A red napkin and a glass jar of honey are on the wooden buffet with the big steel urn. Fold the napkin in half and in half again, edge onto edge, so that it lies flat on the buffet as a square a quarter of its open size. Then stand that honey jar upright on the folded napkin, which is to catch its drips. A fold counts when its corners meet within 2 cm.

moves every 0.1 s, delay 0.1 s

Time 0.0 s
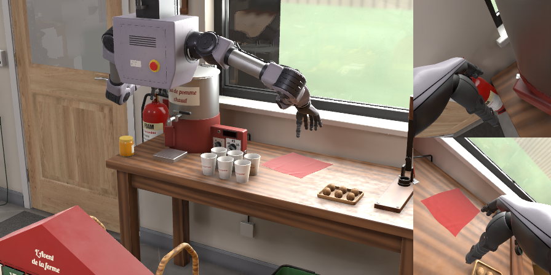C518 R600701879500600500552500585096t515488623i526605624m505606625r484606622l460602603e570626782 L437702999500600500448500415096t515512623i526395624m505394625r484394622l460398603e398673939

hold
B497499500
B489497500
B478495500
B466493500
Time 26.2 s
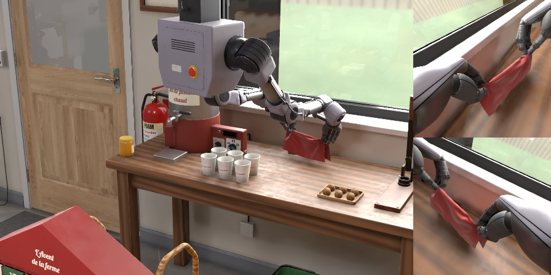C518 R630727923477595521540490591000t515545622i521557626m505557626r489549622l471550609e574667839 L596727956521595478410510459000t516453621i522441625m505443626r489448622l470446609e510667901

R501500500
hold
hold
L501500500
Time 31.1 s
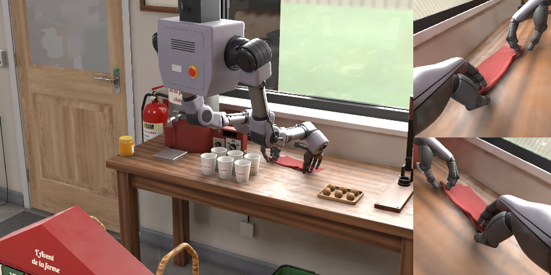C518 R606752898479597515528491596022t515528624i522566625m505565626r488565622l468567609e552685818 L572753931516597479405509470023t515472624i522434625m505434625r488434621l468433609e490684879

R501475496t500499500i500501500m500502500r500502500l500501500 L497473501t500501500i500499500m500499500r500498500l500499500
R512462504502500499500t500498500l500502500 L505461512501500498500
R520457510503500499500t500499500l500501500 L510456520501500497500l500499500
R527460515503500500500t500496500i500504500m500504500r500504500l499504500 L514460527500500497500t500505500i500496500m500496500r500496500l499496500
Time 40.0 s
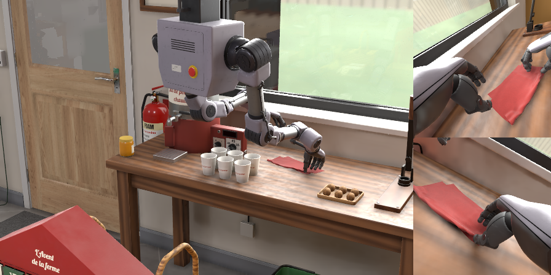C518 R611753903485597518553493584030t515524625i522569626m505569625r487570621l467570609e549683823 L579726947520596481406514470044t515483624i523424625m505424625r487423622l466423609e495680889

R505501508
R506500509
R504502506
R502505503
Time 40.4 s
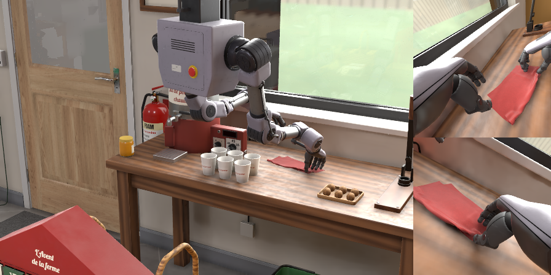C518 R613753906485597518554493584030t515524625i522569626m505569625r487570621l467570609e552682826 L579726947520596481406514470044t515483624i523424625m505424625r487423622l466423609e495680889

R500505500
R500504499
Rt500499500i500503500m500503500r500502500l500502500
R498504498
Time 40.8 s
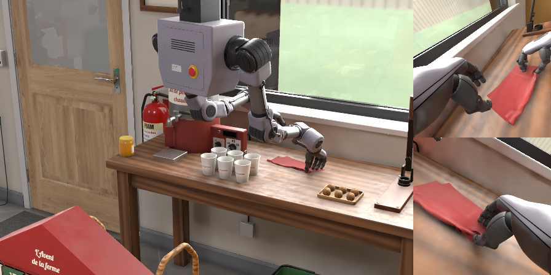C518 R613754907485597518554493584031t516523625i522570626m505570625r487570622l467571609e553681826 L579726947520596481406514470044t515483624i523424625m505424625r487423622l466423609e495680889

R497504497t499498499r500503500l500502500
R496504497t498495499i500503500m500503500r500503500l499503500
R496503496499500501500m500502500
R496503496t498491500i500504500m500504500r500504500l499504500
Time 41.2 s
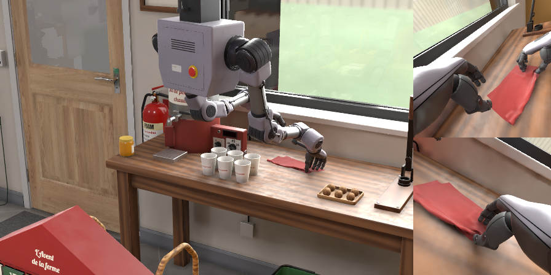C518 R613754906484597518554493584036t515522623i523573626m505573625r487574622l466574609e552682826 L579726947520596481406514470044t515483624i523424625m505424625r487423622l466423609e495680889

R496503496t499493501i500502500
R496503496t499491501i500504500m500506500r500505500l499504500
hold
R496503496t499488501i500505500m500506501r500505500l499504500
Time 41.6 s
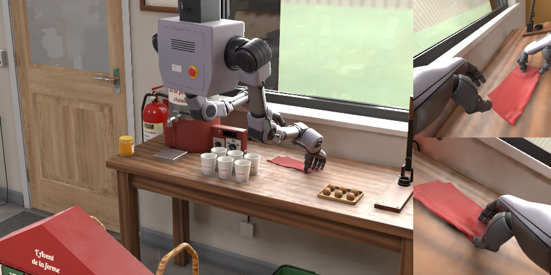C518 R612754905484597517554494584044t515518624i523577626m505578625r486578621l465578609e551682825 L579726947520596481406514470044t515483624i523424625m505424625r487423622l466423609e495680889

R496503496499500501500t500490500i500502499m500501500r500502500l500502500
R496504495t500488500i500504500m500503500r500504500l499504500
R496504496t500491500m500501500r500502500
R496503496t499490499i500505500m500504500r500505500l499505500
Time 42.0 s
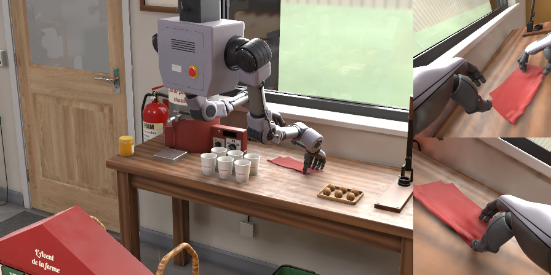C518 R612754904483597516554495584056t515510624i524581625m505582625r486581621l465582610e550683825 L579726947520596481406514470044t515483624i523424625m505424625r487423622l466423609e495680889

R496503496499500500500t499491500r500505500
Rr500505500
Rr500504500
Rt500502500i500498500m500499500r500498500l501497500
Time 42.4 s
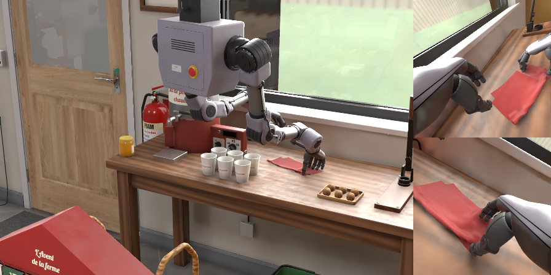C518 R611754904484597516554496584067t515503624i524585625m505585625r486587621l464586609e550683825 L579726947520596481406514470044t515483624i523424625m505424625r487423622l466423609e495680889

Rt500511500i500495500m500497500r501493500l501494500
Rt501519499i499491500m500495499r501492500l501494500
Rt501520499i499491500m500495499l501496500
Rt500513499m500495500r501494500l501495500
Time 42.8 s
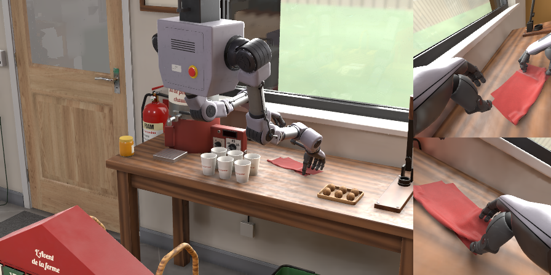C518 R611754903484597515554496584050t516514624i523578625m505581625r486581621l465580610e550683824 L579726947520596481406514470044t515483624i523424625m505424625r487423622l466423609e495680889

Rt500507499i500494499m500493500r501491500l502493500
R498503499t500501500m500493500r501490500l502492500
Rt500499500i500497500r501491500l501493500
Rm500497500r501493500l501495500
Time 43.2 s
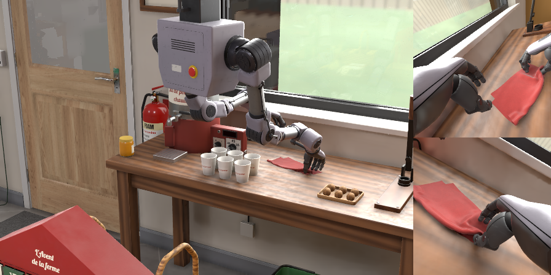C518 R611754904484597516554495584034t516524623i523571624m505573625r487572621l467572610e550683824 L579726947520596481406514470044t515483624i523424625m505424625r487423622l466423609e495680889

Rt500498501l501496500
Ri500499500m500498500r500497501
Rr500498501
Ri500499500r500497501l500498500
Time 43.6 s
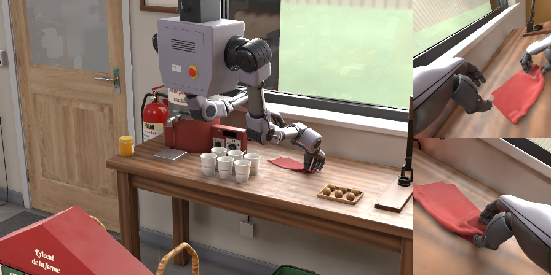C518 R611754904484597516554495584033t516522624i523570625m505570625r488566622l468566610e550683824 L579726947520596481406514470044t515483624i523424625m505424625r487423622l466423609e495680889

Ri500499500m500499501
R498503497503500501500l500498500
R498502496507501500500i500499500m500499500r500498500
R499501494509504500500m500498500l500499500
R500500494510508502500t499500500l500499500
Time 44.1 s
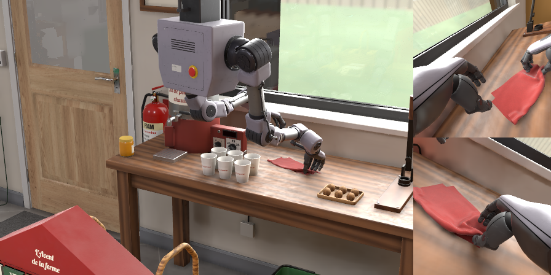C518 R611754903485596524556488582031t516523624i522569625m505569625r488564622l468565610e548684821 L579726947520596481406514470044t515483624i523424625m505424625r487423622l466423609e495680889

R501501495508510503500i500499500r500499500
R501501496506510503500l500499500
R501502498502507504500r500499500
R501504500497503505500t499499500i500499500m500499500r500499500l500499500
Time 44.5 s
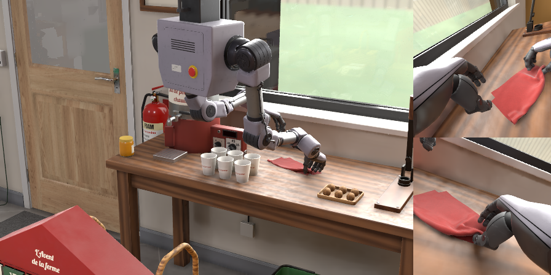C518 R612753902485593534566484573029t516524624i522568625m505568625r488563622l468564610e546685818 L579726947520596481406514470044t515483624i523424625m505424625r487423622l466423609e495680889

R501505501495501505500
hold
R497506497498500502500t500498500i500502500m500502500r500505501l500502501
R496506496498500502500i500505501m500506501r499510502l498509501
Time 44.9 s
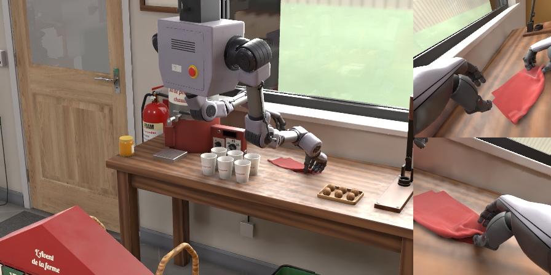C518 R613754903481594530567490573030t515522624i522568625m505567625r488561620l468564610e548685820 L579726947520596481406514470044t515483624i523424625m505424625r487423622l466423609e495680889

R496506495m500505500r499510501l498508500
R496506495i500504500m500504500r499507501
R496505495t500498500i500503499m500503499r499509502l499505499
R496505495i500502500m500502500r499512502l500502499
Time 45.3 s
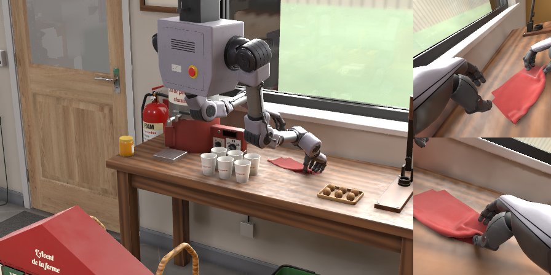C518 R612754902481594529567491573036t515522624i523573625m505573625r487566620l467572610e547685820 L579726947520596481406514470044t515483624i523424625m505424625r487423622l466423609e495680889

R495505495t499495500i500503500m500502500r499514502l499504500
R496506495i500501500r499514502l500502500
R496506496499500502500t499493501i500503500m500503500r499517502l499504500
R496506496i500502500r499516502
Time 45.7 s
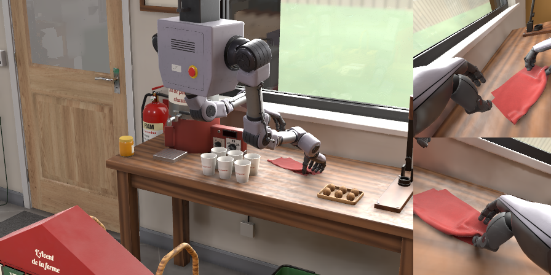C518 R611754901481594529568492573043t515518624i523576625m505576625r487576620l466577609e546685819 L579726947520596481406514470044t515483624i523424625m505424625r487423622l466423609e495680889

R495506496t499491501i500503500m500503500r499517502l499503500
R495506496t499488500i501505500m500505500r498517501l499505500
R495507497t499484499i501508500m500508500r498518500l499507500
Rt499480498i501510500m500510500r498519498l499507500
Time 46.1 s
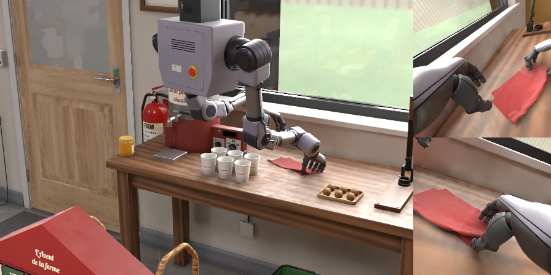C518 R610754900480594529568492573053t516513624i524581625m505581625r485592622l465582610e545685818 L579726947520596481406514470044t515483624i523424625m505424625r487423622l466423609e495680889

Rt499477498i501511500m500511500r498516497l498510499
R495506497t498474497i501511500m500511500r500504500l498510497
Rt497475496i501511500m500511500r500498501l498510496
Rt497480495i501508500m500509500r500496502
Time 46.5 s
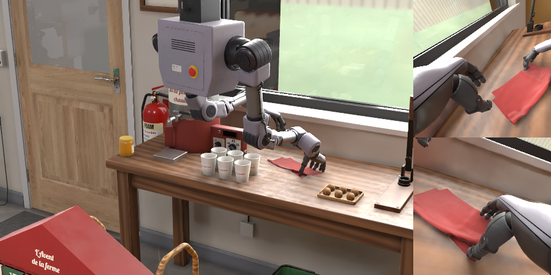C518 R610754900479594528568493573092t516488622i525595625m505595625r484604620l462594607e546685819 L579726947520596481406514470044t515483624i523424625m505424625r487423622l466423609e495681889

Ri500505500m500508500r500496502l499505498
Rt500503501
Rt500510503r501494502l500501500
Rt501513505m500500499r501494502
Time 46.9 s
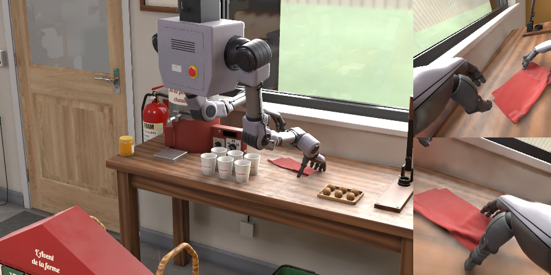C518 R610754900480594529568491573096t515484621i525601625m505602625r484605621l461599605e545686818 L579726947520596481406514470044t515483624i523424625m505424625r487423622l466423609e495680889

Rt500507502i500498500m500499500l500501499
Rt500511503i499493501m500496500r501493501l500499500
R497500498t500508503i500495501m500497501r501494501l500501500
R497494498t500504501i500501500m500499500r500496501
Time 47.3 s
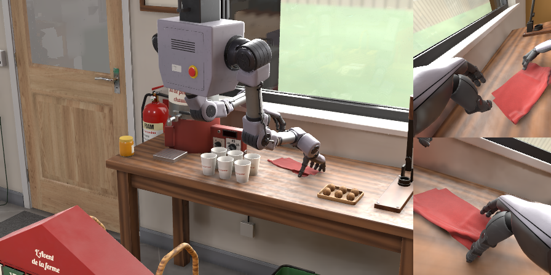C518 R610754900480594529568492573088t515494625i525595626m505599625r484602621l462596606e545686818 L579726947520596481406514470044t515483624i523424625m505424625r487423622l466423609e495680889

R498485499t500498500i501506500m500503500r500500501
R500476500i500504499m500501500r500500499l500501500
R502477499500496499500t500499500r500499499l500499501
R503485496500492498500t500501500r500501500l500501499
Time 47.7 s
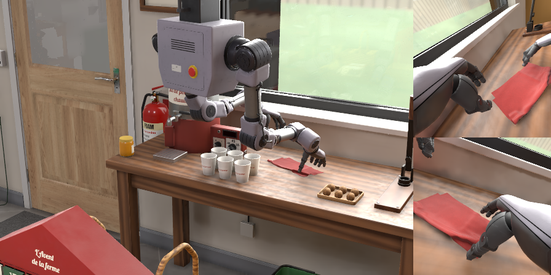C518 R609746899479594528566492575093t515492624i525599626m505601626r484600621l461599605e543686817 L579726947520596481406514470044t515483624i523424625m505424625r487423622l466423609e495680889

R506488494500488496500t500505500i500498500m500496500r500498500l500499500
R507486492500485495500t500505500i500495500m500496500r501494500l501497501
R507484492500483495500m500496500r500495500l501494503
R507484491500483495500t500504500i500495500m500495500r500495500l502492504
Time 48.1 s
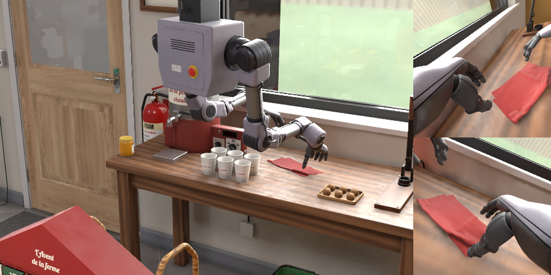C518 R612741896481595524550489586083t515498625i525595625m505597626r485596622l462596606e548687814 L579726947520596481406514470044t515483624i523424625m505424625r487423622l466423609e495680889

R506487493500486496500t500504500i500495500r500495500
R505490495501490497500i500495500m500495500r500495500
R503494497501494498500t499503500m500496500r500496500
Rt500504500i500498500m500499500
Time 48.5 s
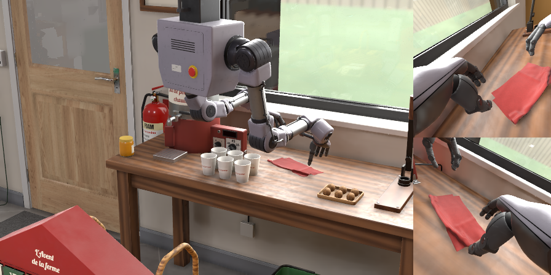C518 R614736894482596522535486593073t515502625i524590625m505591626r485590622l463590609e552687811 L579726947520596481406514470044t515483624i523424625m505424625r487423622l466423609e495680889

Rt500499500m500499500r500499500
Rt500501500m500499500
Rt500507500i500496500m500497500
Rt500516499i499492500m500495499 Lt500502500i500497500m500499500
Rt501521499i499490500m500494499 Lt500510501i501488502m500492501r501511496l501504500
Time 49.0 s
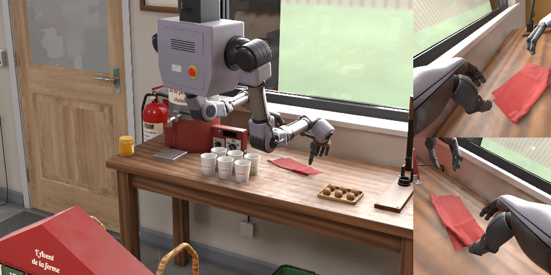C518 R614736894482596522535486593066t515507625i524587625m505589625r485589622l463590609e552687811 L579726947520596481406514470044t515483624i523424625m505424625r487423622l466423609e495680889

Rt501517498 Lt500520501i502480501m500482501r502527482l505522493
Rt501509499 Lt501524499i502479499m500475500r502534462l507537476
Lt501520497i502483497m500478499r501525453l506532459
Li501490498r500510465l503517461
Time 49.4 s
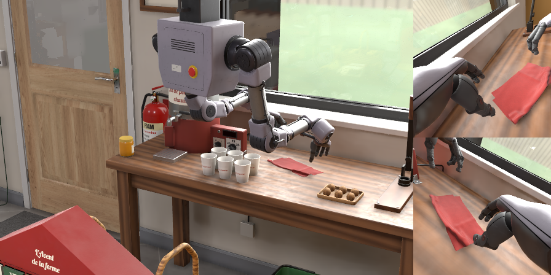C518 R614736894482596522535486593040t516526623i523578625m505584625r485589622l463590609e552687811 L579726947520596481406514470087t515504625i525402626m505402626r489456593l472454594e495680889

Ll500503477
Lt500502500r500499494l500501492
Ll500500495
Rt499487501i500502500m500497501r501491500l501493501
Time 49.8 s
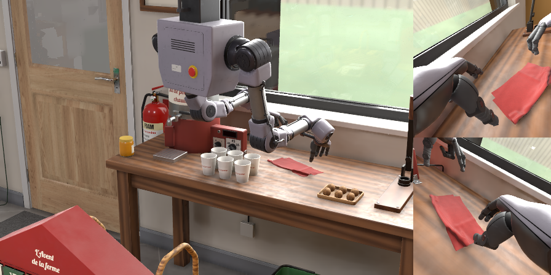C518 R614736894482596522535486593040t516526623i523578625m505584625r485589622l463590609e552687811 L579726947520596481406514470096t515513623i526395624m505394625r489460567l473463563e495680889

Rt499484501i501505500m500500501r500495500l501496500
Rt499482501i501509500m500504501r500499500l500499500
Rt499488500i501509500m500507500r499506500
Rt500493500
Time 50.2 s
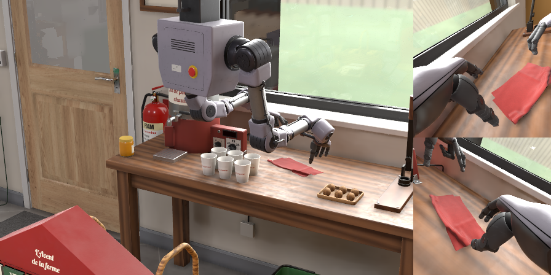C518 R614736894482596522535486593061t515509625i524585626m505585626r486585622l464586609e552687811 L579726947520596481406514470096t515512623i526395624m505394625r489460566l473463559e495680889

hold
B500501498
B501510487
B502523470
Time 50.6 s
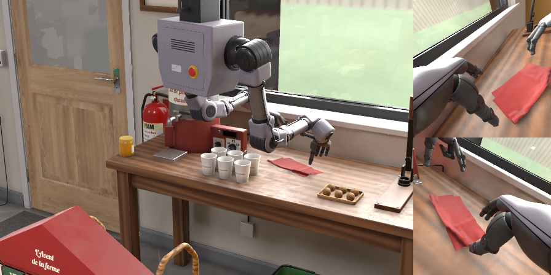C518 R614736893482596522535486593069t515505624i524589625m505589625r485589622l464587609e551687812 L580726947520596481406514470096t515512623i526395624m505394625r489460566l473463559e495680890

B503536455
B503540449
B502535455
B501521473
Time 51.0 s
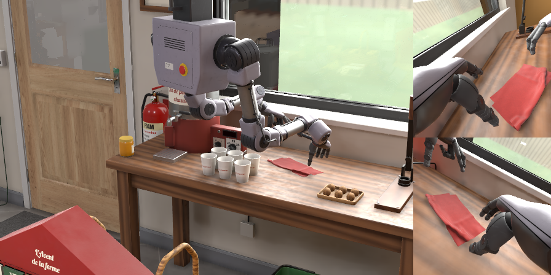C518 R612736889485596524546485587069t515505624i524589625m505589625r485589622l464587609e540687815 L585726947517596479403514482096t515512623i526395624m505394625r489460566l473463559e494680900

R502500498499500500500
hold
hold
hold
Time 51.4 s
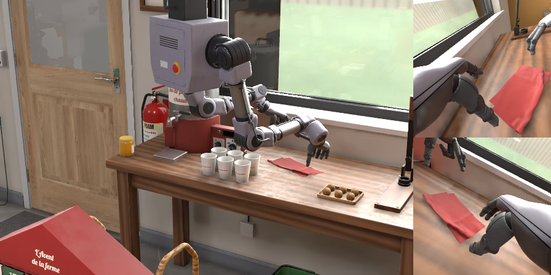C518 R613736887486596524549486586069t515505624i524589625m505589625r485589622l464587609e539686816 L587726946517596478402514485096t515512623i526395624m505394625r489460566l473463559e494680902

hold
hold
hold
L500501500t500497501i500503501m500503500
L500503500t500493501i499507501m500507500
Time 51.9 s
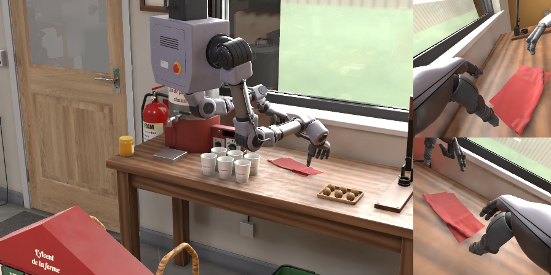C518 R612736888486596524549486586069t515505624i524589625m505589625r485589622l464587609e539686816 L587726946517596478402514485096t515512623i526395625m505394625r489460566l473463559e494680902

L501506500500500501500t500490501i499510501m500510500
L502508500t500489501i499510500m500511500
L502511500500501501500t500490500i499509500m500511500
L502513500500501501500t500490500i499510500m500511500
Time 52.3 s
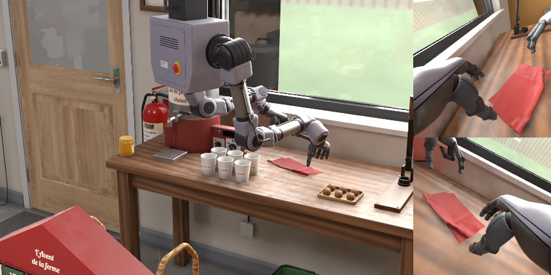C518 R612736888486596524549486586069t515505624i524589625m505589625r485589622l464587609e539686816 L587730946516596478402513486076t515499625i525408626m505407625r489460566l473463559e495680903

L502515500t500489500i499510500m500511500
L502516500500500502500t500489500i499510500m500511500
L502517500t500489500i499510500m500511500
L503517500500501502500t500490500i500504500m500505500
